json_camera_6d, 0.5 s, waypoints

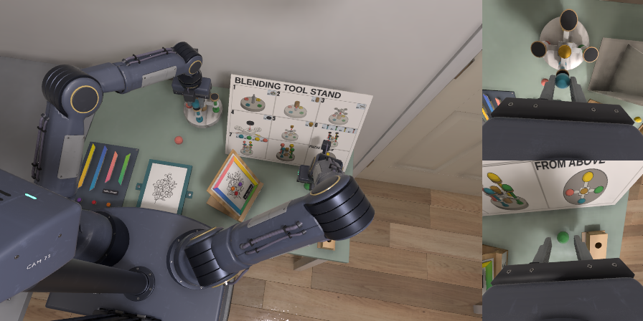R 229 66 1107, 3 20 98, 99 16 -6, 44. L -149 -190 1111, -1 37 93, 98 16 -6, 28. Base. Camera 1105, 0 -37 -93
{"right": {"position": [0.229, 0.066, 1.107], "rotation": [0.165, -0.967, 0.195, 0.986, 0.156, -0.058], "gripper": 0.044}, "left": {"position": [-0.149, -0.190, 1.111], "rotation": [0.173, -0.915, 0.365, 0.985, 0.163, -0.058], "gripper": 0.028}, "base": [0.000, 0.000, 0.000]}

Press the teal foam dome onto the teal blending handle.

{"right": {"position": [0.230, 0.066, 1.107], "rotation": [0.164, -0.967, 0.195, 0.986, 0.156, -0.059], "gripper": 0.045}, "left": {"position": [-0.149, -0.187, 1.116], "rotation": [0.175, -0.915, 0.363, 0.985, 0.165, -0.059], "gripper": 0.021}, "base": [0.000, 0.000, 0.000]}
